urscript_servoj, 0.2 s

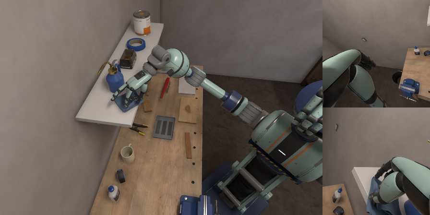R joints 129 64 -83 69 87 -83 8, 571 -506 577, 26 5 -97, 97 -4 26, 16, tips 15 34 125, 21 91 126, 5 39 108, -16 136 106. L joints 170 -8 -105 31 131 -116 42, 313 -32 790, 0 0 -100, -100 0 0, 96, tips 15 12 123, 21 -106 124, 4 -106 125, -13 -107 122. Torso joints 491. Camera 784 -28 1144, -38 -52 -76, -81 59 0
servoj([2.2583, 1.1136, -1.4533, 1.2073, 1.5224, -1.4490, 0.1459]) # right
rq_move(214) # right
set_thumb([0.015, 0.034, 0.125]) # right
set_index([0.021, 0.091, 0.126]) # right
set_middle([0.005, 0.039, 0.108]) # right
set_ring([-0.016, 0.136, 0.106]) # right
servoj([2.9731, -0.1392, -1.8368, 0.5387, 2.2801, -2.0176, 0.7414]) # left
rq_move(0) # left
set_thumb([0.015, 0.012, 0.123]) # left
set_index([0.021, -0.106, 0.124]) # left
set_middle([0.004, -0.106, 0.125]) # left
set_ring([-0.013, -0.107, 0.122]) # left
set_torso([0.491])

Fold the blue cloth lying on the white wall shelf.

servoj([2.2577, 1.0941, -1.4531, 1.1727, 1.5389, -1.4736, 0.0996]) # right
rq_move(223) # right
set_thumb([0.015, 0.037, 0.125]) # right
set_index([0.021, 0.088, 0.126]) # right
set_middle([0.005, 0.038, 0.108]) # right
set_ring([-0.016, 0.135, 0.107]) # right
